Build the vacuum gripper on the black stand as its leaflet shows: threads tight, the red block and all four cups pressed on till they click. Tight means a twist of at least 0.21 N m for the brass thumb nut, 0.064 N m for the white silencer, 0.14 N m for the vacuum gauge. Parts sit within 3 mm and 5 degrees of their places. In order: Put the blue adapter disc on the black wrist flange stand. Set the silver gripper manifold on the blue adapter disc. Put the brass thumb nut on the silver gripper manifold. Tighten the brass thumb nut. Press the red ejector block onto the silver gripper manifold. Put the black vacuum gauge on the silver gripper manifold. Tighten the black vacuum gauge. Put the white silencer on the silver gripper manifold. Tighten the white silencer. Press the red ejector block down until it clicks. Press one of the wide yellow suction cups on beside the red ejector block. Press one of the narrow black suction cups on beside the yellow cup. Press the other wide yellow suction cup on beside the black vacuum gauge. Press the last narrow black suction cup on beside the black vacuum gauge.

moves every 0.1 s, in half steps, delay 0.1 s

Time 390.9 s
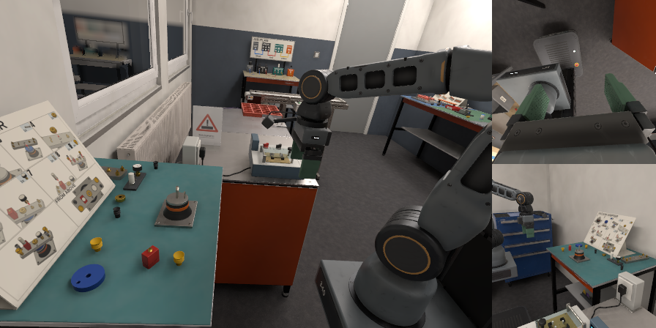C526 R543574396500600500496500600094e603507338

hold
R500496500
R500486500e500486500
R500472500e500472500
R500462500e500460500
R500452500e501458499
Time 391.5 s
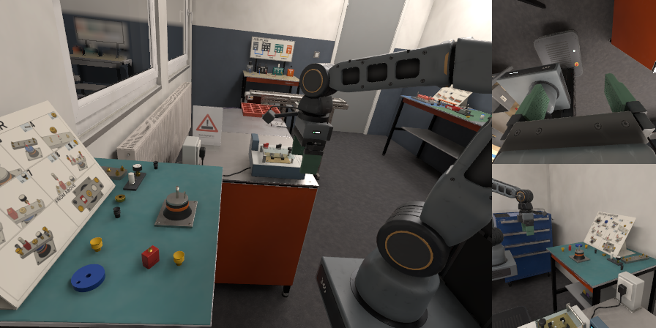C526 R543570396500600500496500600094e603505338

R500448500e501458499
R500450500e500458500
R500456500e500458500
R500460500e500458500
R500458500e500458500
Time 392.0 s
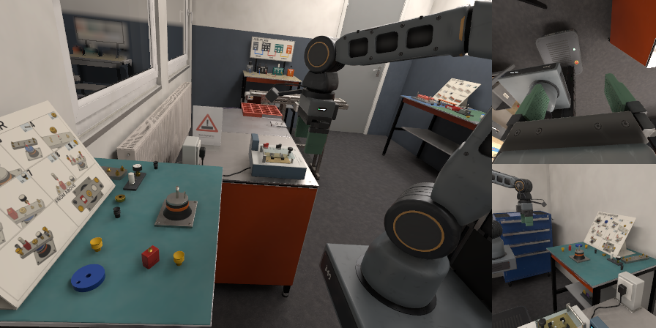C526 R543556396500600500496500600094e603491337

R500458500e500458500
R499458501e500458500
R500462500e499458501
R500460500e500456500
R500456500e500456500
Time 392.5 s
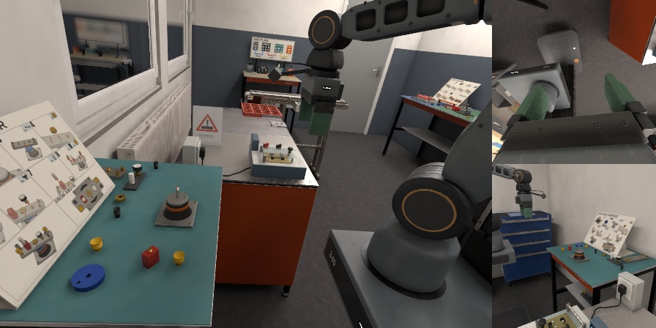C526 R543545396500600500496500600094e603480337

R500456500e500456500
R500462500e499456501
R500474500e499460501
hold
hold
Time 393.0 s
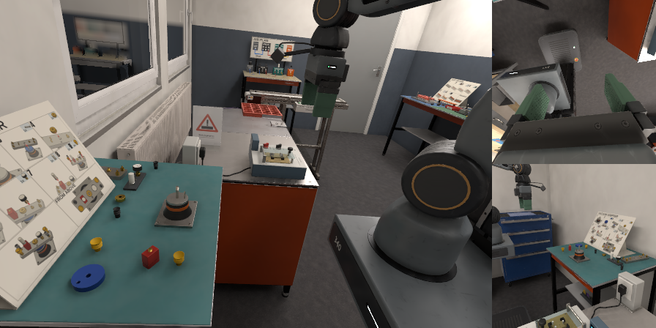C526 R543537396500600500496500600094e603471338

hold
hold
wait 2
B500500495
B500500487
B500500475
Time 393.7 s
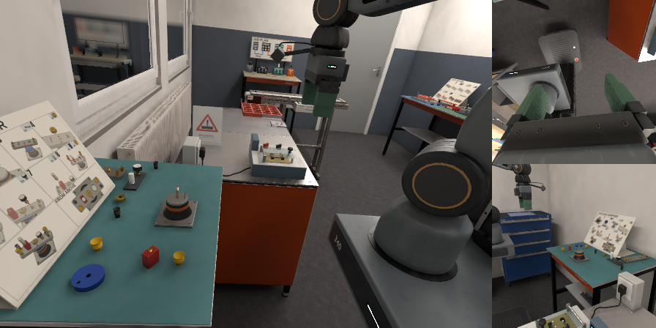C526 R543537396500600500497500600094e602471338

B500500464
B500500454
B500500445
R501500501 B500500437
B500500431
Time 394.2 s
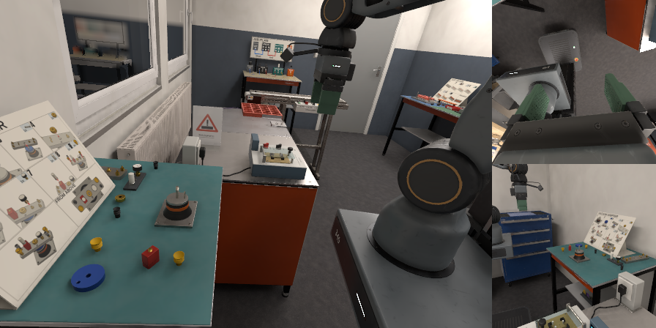C526 R550537404500600500510500600094e601471338

B500500426
B500500422
B500500419
B500500417
B500500417
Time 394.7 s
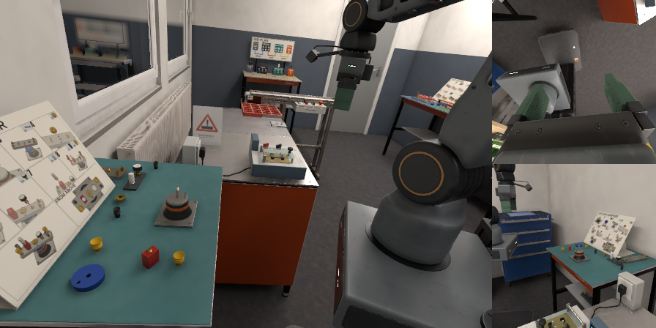C526 R569537419500600500539500592094e598471341

B500500418
B500500421
B500500424
B500500431
B500500438
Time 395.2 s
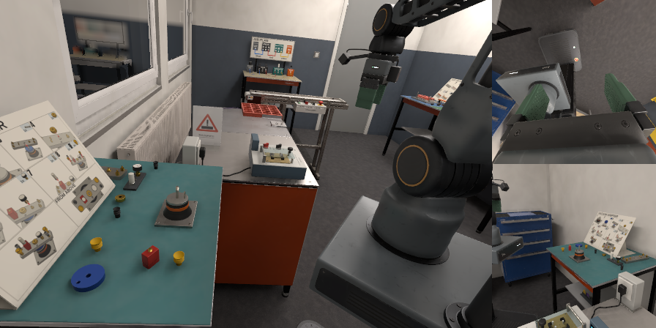C526 R589537426500600500562500579094e596471343

B500500446
B500500455
B500500464
B500500475
R499498501 B500500485
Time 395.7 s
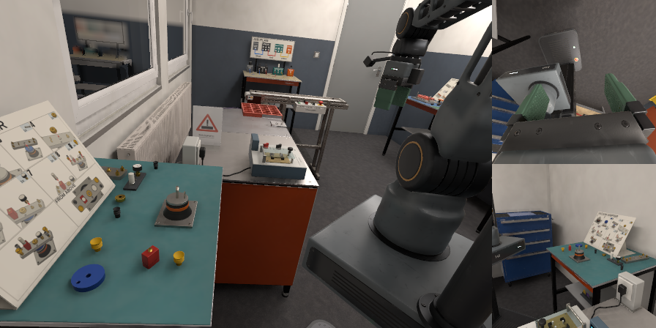C526 R604537428500600500576500565094e595471345

B502500495
B509500500
B520500502
R497502503 B533500501
B544500501
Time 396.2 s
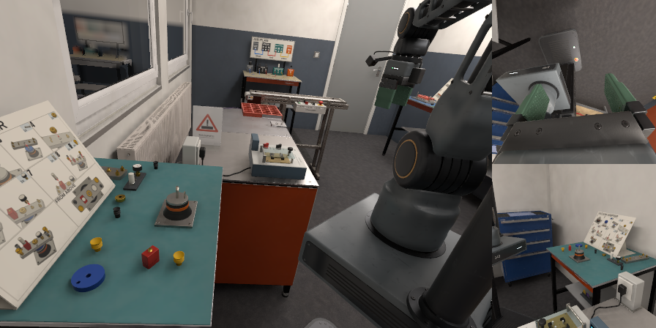C526 R602537432500600500577500564094e591470351

B552500501
B559500501
B565500500
B568500500
B568500500
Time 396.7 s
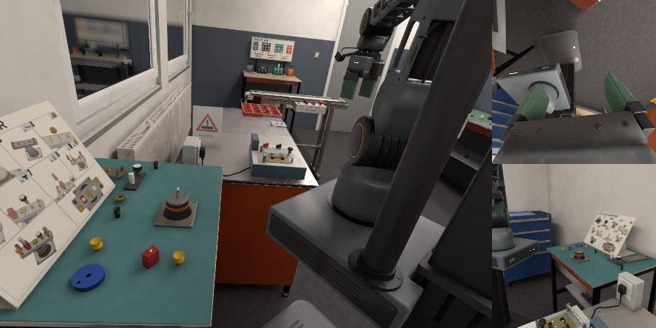C526 R583537456500600500577500564094e571470375

B565500501
B559500501
B552500501
B543500500
B532500500
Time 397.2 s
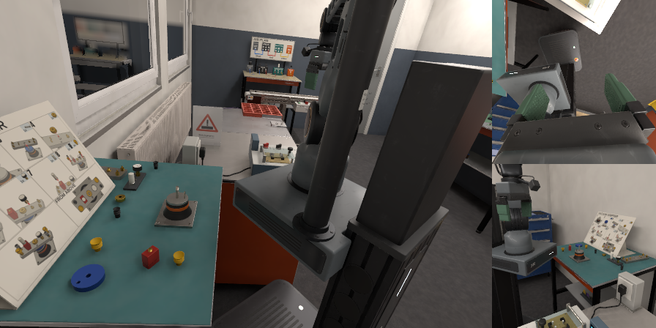C526 R563537480500600500577500564094e552470398

B520500500
hold
B502500506
B501500515
B502500527
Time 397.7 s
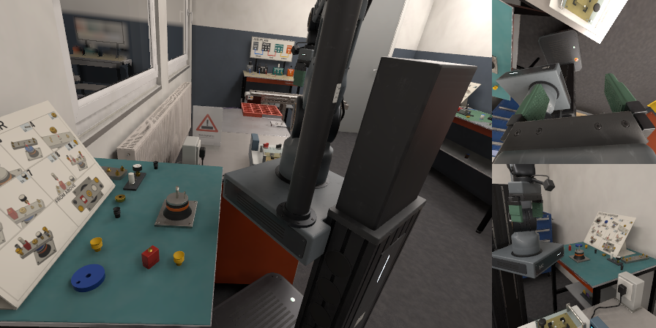C526 R558537485500600500576500565094e549470402

R497500500 B503500537
B504500547
B505500555
R499500501 B505500563
B506501569
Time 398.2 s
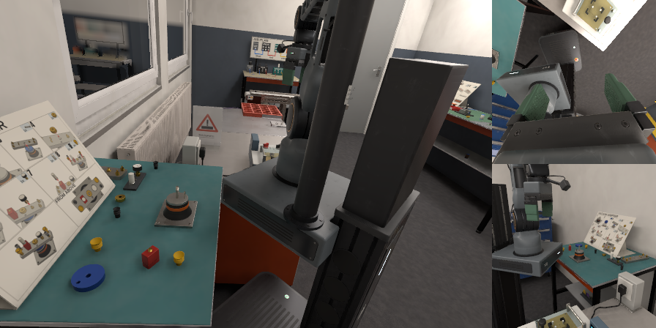C526 R544537485500600500565500576094e548471402

B507501575
B508501578
B508501581
B508501584
R499500499 B507501584
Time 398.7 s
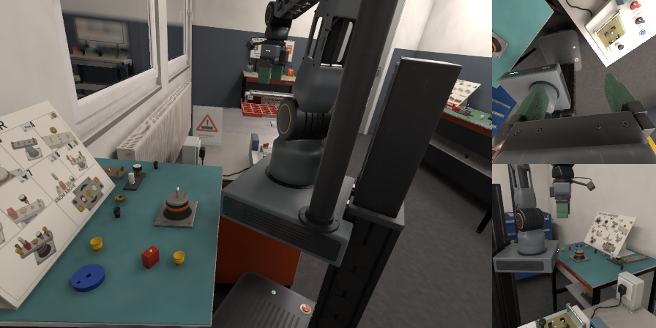C526 R522537481500600500544500590094e547471402

B507501582
R500500500 B507501580
B507501575
B507501571
B506501565
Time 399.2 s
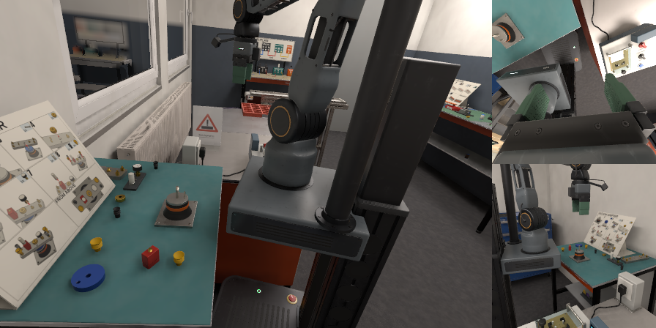C526 R496537468500600500514500599094e546470400

B505501557
B504500548
R501500501 B504500538
B503500529
B502500519
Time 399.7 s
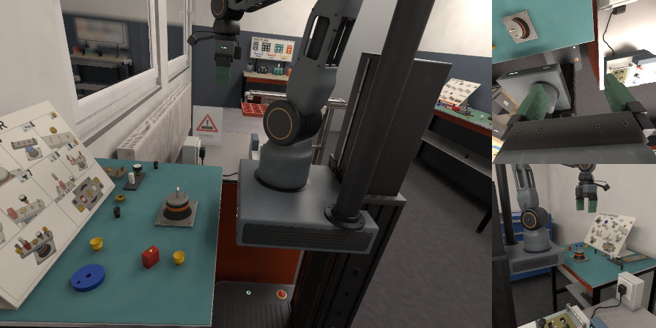C526 R485537457500600500495500600094e545470400

hold
R501500501
hold
hold
hold
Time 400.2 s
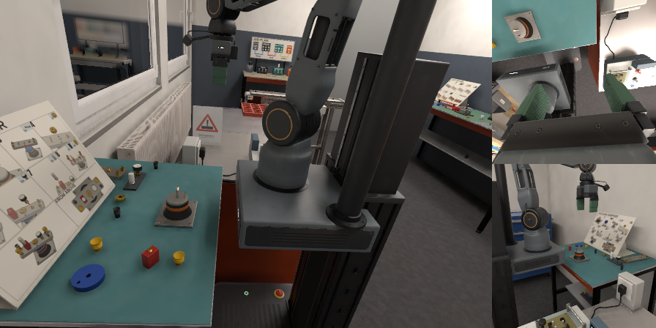C526 R483537456500600500493500600094e545470399

R481514485500502500500
R457530467500506500500
R432548450500508500500
R417558439500510500500
R413564429500510500500
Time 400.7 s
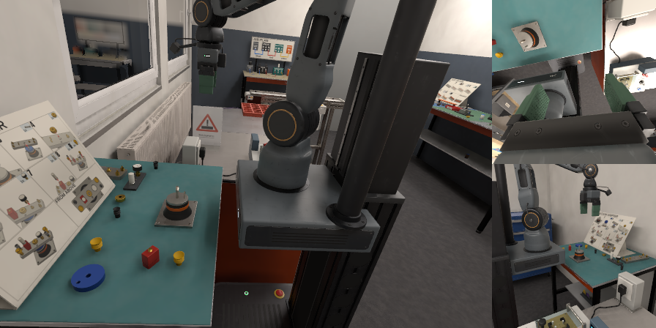C526 R471546446501600500499500600094e541469406

R410568424499510501500
R416566421500512503500
R418566415500512503500
R425566410499512501500
R429568406499512501500
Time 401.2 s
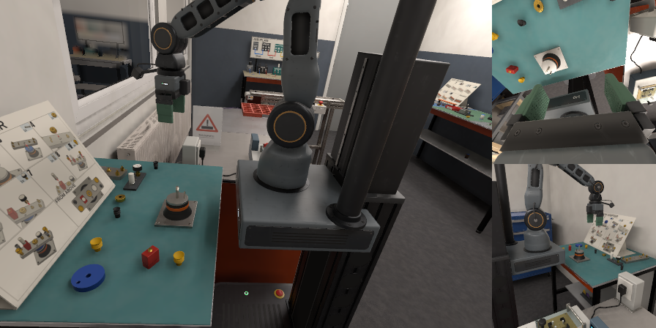C526 R452562427501600501508499600094e526469411

R436566404499512501500
R443566397499510501496
R453566392499510501500
R460566388499510501494
R471562385499512501500
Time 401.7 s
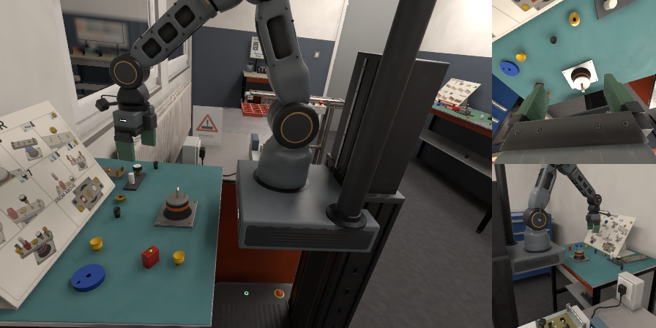C526 R437581398501600501519499598088e501476405

R478560380499512501500
R486558380499510501500
R492558380499508501496
R495558377499510501500
R496556378499510501500
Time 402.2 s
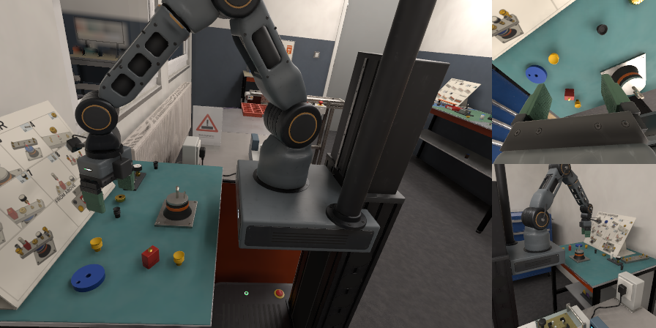C526 R434596367501600501528499596084e489486390

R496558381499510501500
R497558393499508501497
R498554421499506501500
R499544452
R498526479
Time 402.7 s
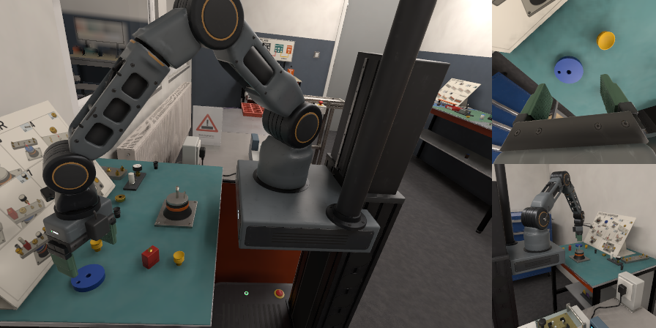C526 R433610344500600501534499594081e483499375

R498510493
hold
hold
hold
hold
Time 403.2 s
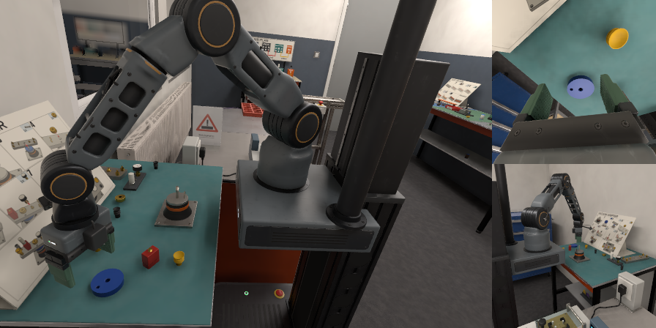C526 R433612343500600500534500594081e482500375

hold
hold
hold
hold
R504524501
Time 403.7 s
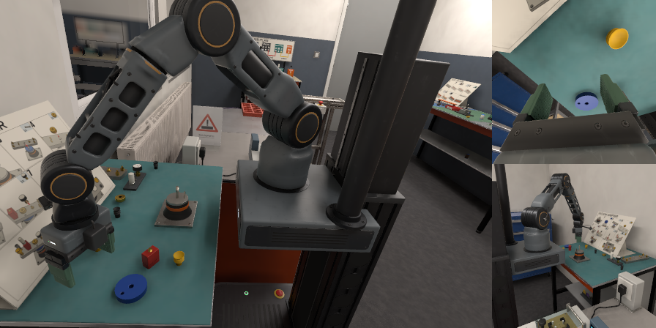C526 R433612343500600500534500594081e482500375

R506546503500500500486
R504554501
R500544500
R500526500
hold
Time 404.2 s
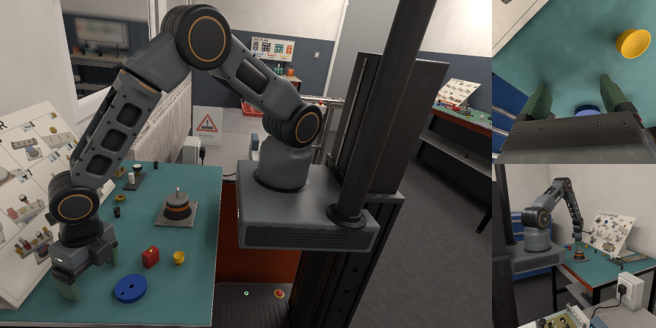C526 R434622343500600500534500594081e479506372

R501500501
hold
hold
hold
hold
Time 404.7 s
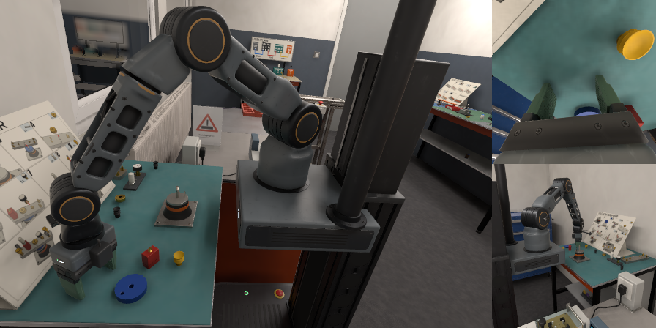C526 R434622343500600500534500594067e479506372

R511480497499510499500
R528462493499524499503
R556448490500544500500
R579450486500560500506
R586458485500566500500
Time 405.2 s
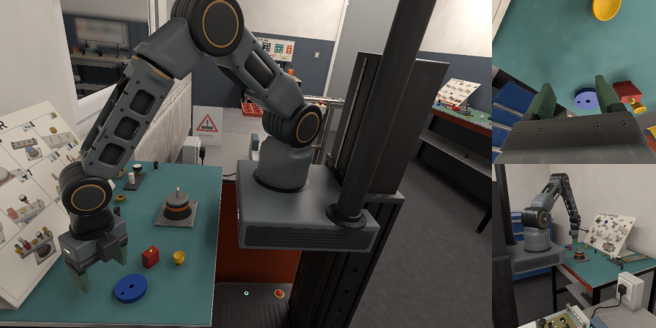C526 R445613341500600500560500580073e487496373

R580474485500562500500
R556502490501544499500
R531524493501524499500
R510522498
R503508500499502499500
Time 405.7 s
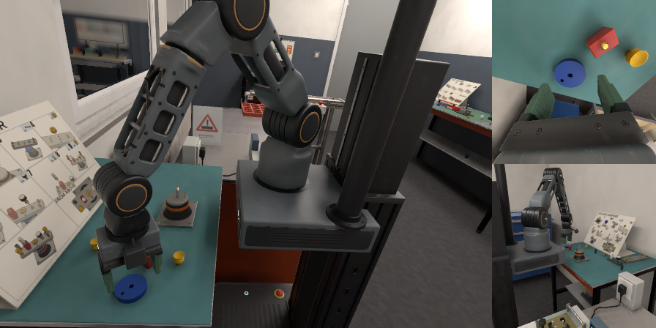C526 R457613339500600501583500556073e493493371

hold
hold
R492518500500514500500
R483534501500528500494
R484544502500522500500
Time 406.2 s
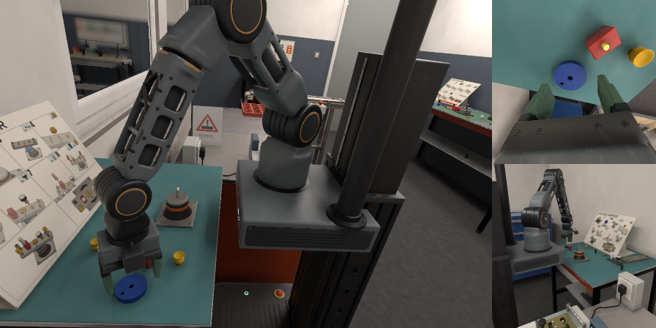C526 R456616339500600500587500550073e492494371

R493540502500510500500
R500524500
R500508500
hold
hold
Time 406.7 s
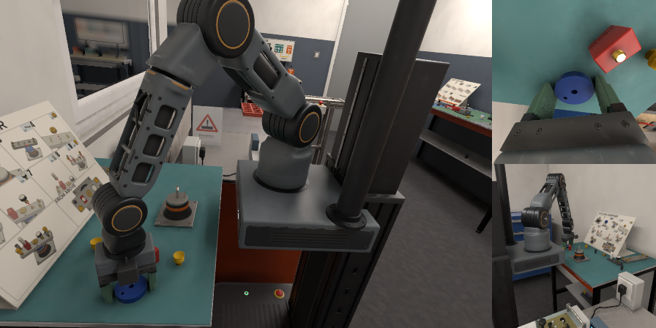C526 R455622339501600500590499543067e488499368

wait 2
R500500500499500501460
R500500500500500500460
R500500500500500500460
hold
R500500500500500500460
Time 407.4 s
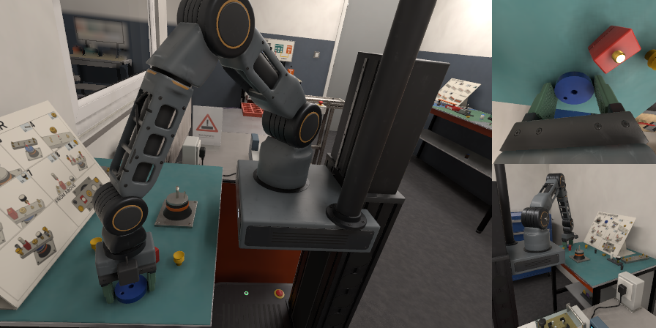C526 R455622339500600500590500543059e488499368

R500500500500500500490
R500500500500500500490
R500500500500500500490
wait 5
R500472500
R500440503500498500500
R502410513500488500500
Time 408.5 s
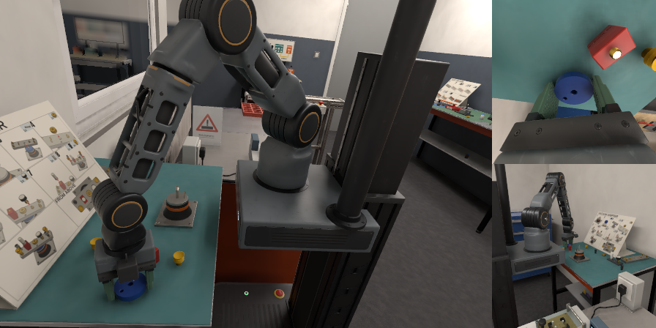C526 R455616339500600500590500544058e490495370

R505400527500476500500
R509424549500454500500
R512460569503432500500
R512480580503420500500
R512486580501420499500
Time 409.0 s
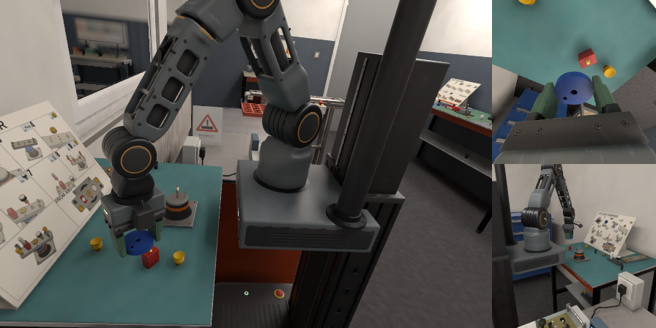C526 R457600353500600500560500580058e499482383

R514486582500420500500
R515486583500418500500
R514486582503420500500
R514486582503420500500
R514486582501420499500
